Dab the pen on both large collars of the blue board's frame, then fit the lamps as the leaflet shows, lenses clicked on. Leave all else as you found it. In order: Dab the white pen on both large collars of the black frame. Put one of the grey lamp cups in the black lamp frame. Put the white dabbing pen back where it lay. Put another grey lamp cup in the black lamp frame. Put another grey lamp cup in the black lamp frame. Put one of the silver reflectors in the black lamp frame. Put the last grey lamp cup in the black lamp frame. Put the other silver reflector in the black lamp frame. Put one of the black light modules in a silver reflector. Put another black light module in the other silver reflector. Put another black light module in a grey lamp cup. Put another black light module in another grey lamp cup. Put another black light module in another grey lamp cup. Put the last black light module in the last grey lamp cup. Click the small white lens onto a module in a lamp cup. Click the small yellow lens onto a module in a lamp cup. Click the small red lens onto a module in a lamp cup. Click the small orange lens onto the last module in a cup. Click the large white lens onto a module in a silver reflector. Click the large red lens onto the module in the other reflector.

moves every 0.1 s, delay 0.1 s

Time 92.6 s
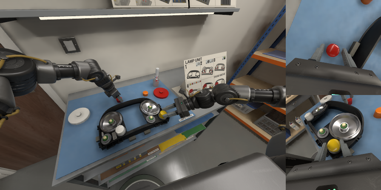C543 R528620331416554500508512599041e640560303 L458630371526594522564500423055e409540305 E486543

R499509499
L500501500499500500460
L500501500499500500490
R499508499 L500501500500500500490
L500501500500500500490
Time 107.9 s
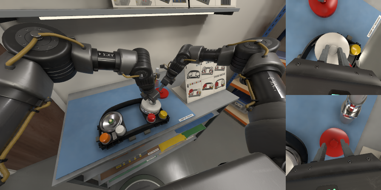C543 R535621391472594519558500581046e596539334 L514612346522595523563504423028e445528305 E486543

L499500500
hold
R499501499
R499506499 L499504499
R499511499 L498507498
R499515499 L497510498
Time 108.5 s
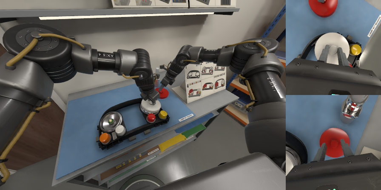C543 R535623390472594519558500581046e596540335 L513613346522595524563504423028e444528305 E486543

R499515500 L498509499
R500512500 L498509499
R500507500500500500460 L499508499
R500502500500500500460 L499507499
R500501500500500500460 L499507499
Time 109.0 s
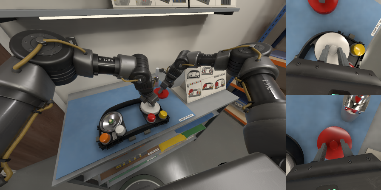C543 R535628391472594519558500581031e596543336 L513617346522594524563505423028e444531306 E486543

R500501500500500500469 L499507499
L499507499499500501500
hold
hold
hold
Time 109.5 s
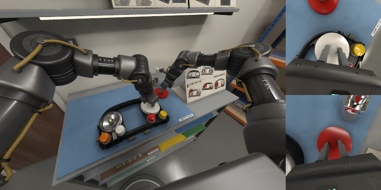C543 R535628391472594519558500581028e596544336 L513617346523594524563505423028e444531306 E486543

hold
L499504499
L499502499499500501515
L499501499499500501511
hold
L500500500
R500500500 L501498501
R500495500 L502489501
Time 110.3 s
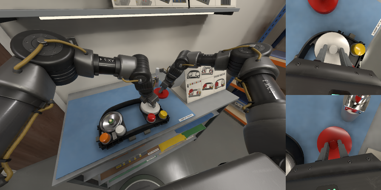C543 R535628390472594519558500581028e596543335 L513617346522595524563505422039e444531306 E486543

R498487499 L501479500500499500511
R489472496 L490471497500497500500
R477463491501500499500 L476470491499496500500e477475492
R460465485501500498500 L459476486499494500500e463476491
R447474479501500498500 L448483482498493500500
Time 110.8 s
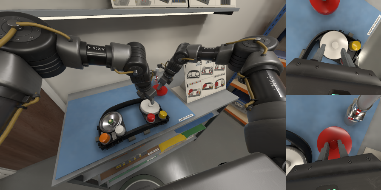C543 R526616387473594520558499581028e591536335 L504605343520595524567505426050e435521302 E486543

R443483474501500497500 L444489480498492500500
R443486472501500497500e456483505 L443492480498491500500
R445488469501500498500e455483503 L444494479498491501500
R446489465501500498500 L443494479498491501500
R447490462501500498500 L443495479498492501500
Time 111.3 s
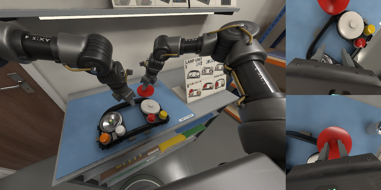C543 R497608372477595522558495581028e569528337 L476600333516596525578503437050e409516295 E486543

R449492461501500497500 L443496480498492500500
R450494458501500497500 L443497480498491500500e452496473
R453495456501500497500 L443498480498491501500e455496471
R455496452501500498500 L443498479498492501500e455499468
R458497450501500498500 L443498479498492501500e455503466
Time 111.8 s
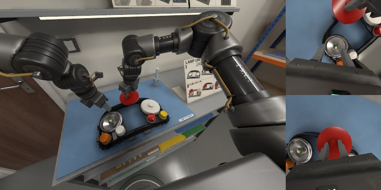C543 R473605350482595524558490581028e544523334 L447599322512596524586502449050e385514281 E486543

R460499448501499497500 L443500479498491500500e456506463
R462500447501499497500e448487475 L443501479498491500500e458508461
R467504449501500498500e452485471 L447503481498492500500e463510463
R474507454501500498500 L453505482498493501500e469512467
R485514467 L467509487499495501500e478512477
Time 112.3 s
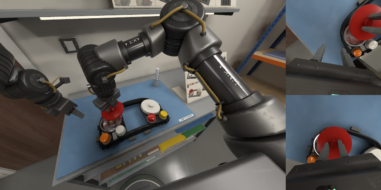C543 R455606324486595526557486581028e519517322 L420600312509597523593500462050e365519262 E486543

R494517483 L480512493499497501500e486511488
R499515495 L492511499e493506496
R501509500 L498507501
L500502500500500500500
L500500499
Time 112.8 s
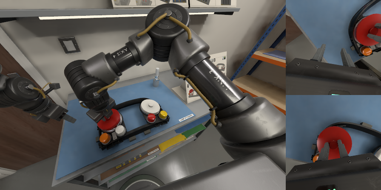C543 R453612320486596526557486581028e514521320 L414604310508597522594500465050e360522259 E486543

hold
hold
hold
L501500500
hold
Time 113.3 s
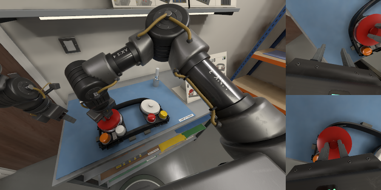C543 R453612320486596526557486581028e515521320 L414604310508597522594500465050e360522259 E486543

L501500499
hold
L501500500
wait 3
R501503500
R501507500
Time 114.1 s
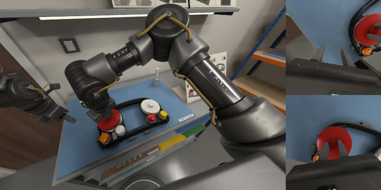C543 R453612320486596526557486581028e515521321 L414604310508597522594500465050e361522259 E486543

R502509501
R502509501
R502509500
R501508500
R501507500
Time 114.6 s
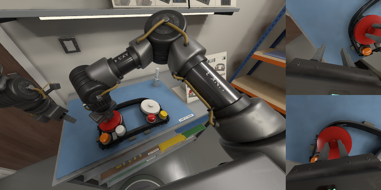C543 R454617320486596526557486581028e514524322 L414604310508597522594500465050e361522259 E486543

R501507501
hold
hold
hold
R501504500
R501502500499500499515
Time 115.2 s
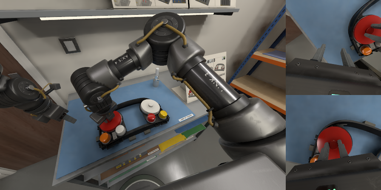C543 R454617320486595527557486581028e514524322 L414604310508597523594500465050e361522260 E486543

R501501500499500499512
hold
hold
R500498500
R498489499
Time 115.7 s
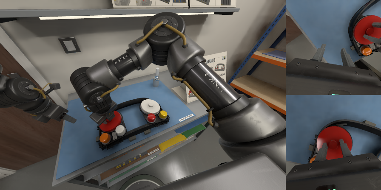C543 R454617320487596526557486581040e514524322 L414604310508597522594500465050e361522259 E486543

R499479499500500500530
R509471503500499500500
R524469508499498501500
R540475514498497501500
R551484519498496501500e557486517
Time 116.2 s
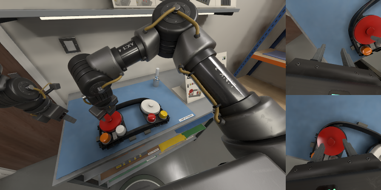C543 R460606322485596525556487582070e526516324 L414604310509597523594500465050e361522259 E486543

R556490521498496501500
R556492521498496501500
R555493520497496500500
R556494520497496500500
R557495520498496500500
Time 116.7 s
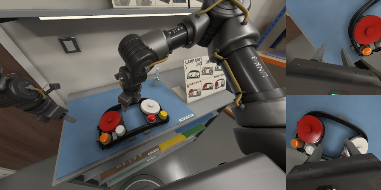C543 R487601332482596520549491586070e560514331 L414604310509597522594500465050e361522259 E486543

R557496521498496501500e568506498
R556496521498496501500e565506493
R556497520497496500500e563509490
R556498520497496500500e559513487
R556499521498497500500e556514484
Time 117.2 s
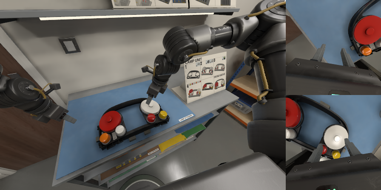C543 R516599343479597515543495590070e593519328 L414604310508597522594500465050e360523259 E486543

R556500521498497500500e553513481
R555501520498496500500
R552502519498496500500
R547504518498497500500
R535509513499498500500
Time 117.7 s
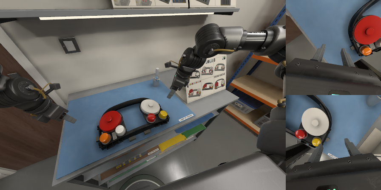C543 R544599354477597510537499593070e616526319 L414604310508597522594500465050e360522259 E486543

R521513508499498500500
R509511503
R502506501
hold
hold
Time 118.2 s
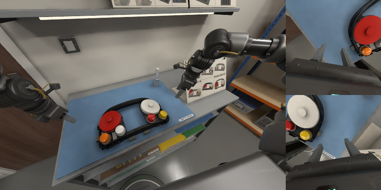C543 R552604356477597508535501594070e619530318 L414604310508597522594500465050e361522259 E486543

R500500500
hold
hold
hold
hold
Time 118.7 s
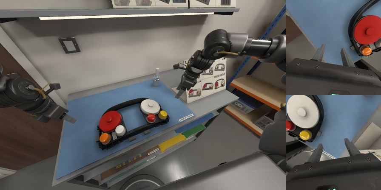C543 R552604357477597508535500594070e619530318 L414604310508597522594500465050e361522259 E486543

hold
hold
hold
hold
hold
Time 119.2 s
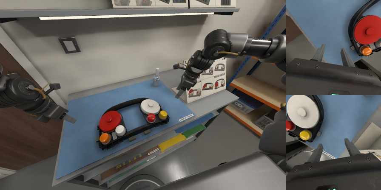C543 R552604357477597508535500594070e619530318 L414604310508597522594500465050e361522259 E486543

done
